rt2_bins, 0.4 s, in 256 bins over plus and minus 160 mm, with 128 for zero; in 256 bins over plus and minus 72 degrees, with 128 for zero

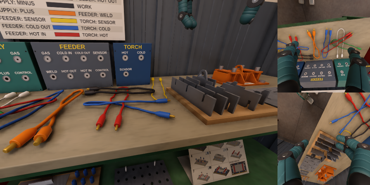R 441 -141 263, 4 -5 -100, 73 68 0, 73, tips 0 -50 145, 12 40 142, -12 40 142. L 330 360 310, 15 1 -99, -3 100 0, 126, tips 0 75 145, 12 -74 147, -12 -74 147. Base. Head 0 23. Camera 201 0 211, 92 0 -39, 0 -100 0

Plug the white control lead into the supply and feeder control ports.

0 130 144 113 131 130 62 168 128 137 118 128 117 124 128 117 124 128 128 128 128 128 128 0 128 128 128 128 128 128 128 128 128 128 128 128 128 128
